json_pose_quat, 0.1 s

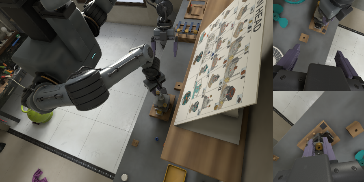R 411 37 107, 0 0 -100, 53 85 0, 25. L 414 191 218, 9 -50 -86, -98 -17 0, 94. Base. Camera 631 -364 907, -34 40 -85, 91 36 -20
{"right": {"position": [0.411, 0.037, 0.107], "rotation": [0.001, 0.276, 0.961, 0.000], "gripper": 0.025}, "left": {"position": [0.414, 0.191, 0.218], "rotation": [0.167, 0.739, -0.621, 0.200], "gripper": 0.094}, "base": [0.000, 0.000, 0.000]}

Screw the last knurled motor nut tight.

{"right": {"position": [0.409, 0.032, 0.107], "rotation": [0.001, 0.036, 0.999, 0.000]}}
